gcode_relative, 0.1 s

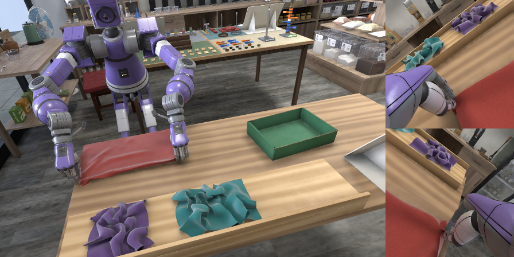R 717 -197 27, 1 1 -100, 100 -1 1, 0, tips 15 41 123, 16 55 124, 7 45 63, -10 44 55. L 717 201 27, 1 0 -100, -100 1 -1, 0, tips 17 -45 123, 22 -57 125, 4 -55 125, -12 -51 122. Base. Camera 1447 140 658, -81 14 -57, 22 97 -7

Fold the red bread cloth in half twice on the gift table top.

T1 G91 G1 X1.1 Y-0.6 Z1.8 A2.5 B-2.2 C-0.7 S0.0
T2 G91 G1 X1.5 Y0.0 Z2.6 A0.0 B-3.2 C0.0 S0.0
